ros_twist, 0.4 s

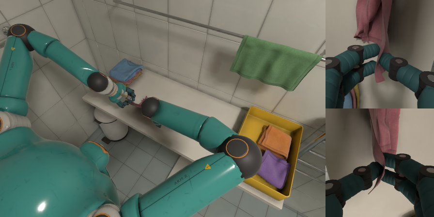R 473 -71 987, 47 12 -88, 88 5 47, 0, tips 0 -5 143, 12 6 145, -12 7 145. L 460 129 987, 49 -5 -87, -87 -5 -48, 0, tips 0 7 144, 12 -8 146, -12 -8 145. Base. Camera 94 -349 1667, 48 37 -79, 58 -81 -2

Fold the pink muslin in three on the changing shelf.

right_twist: {linear: {x: 0.052, y: 0.005, z: 0.088}, angular: {x: 0.00, y: 0.14, z: 0.00}}
right_gripper: {position: 0.000}
right_thumb: {thumb_x: 0.000, thumb_y: 0.000, thumb_z: 0.000}
right_index: {index_x: 0.000, index_y: 0.000, index_z: 0.000}
right_middle: {middle_x: 0.000, middle_y: 0.000, middle_z: 0.000}
left_twist: {linear: {x: 0.056, y: 0.002, z: 0.089}, angular: {x: 0.01, y: 0.13, z: -0.01}}
left_gripper: {position: 0.000}
left_thumb: {thumb_x: 0.000, thumb_y: 0.000, thumb_z: 0.000}
left_index: {index_x: 0.000, index_y: 0.000, index_z: 0.000}
left_middle: {middle_x: 0.000, middle_y: 0.000, middle_z: 0.000}
cmd_vel: {linear: {x: 0.000, y: 0.000}, angular: {z: 0.000}}
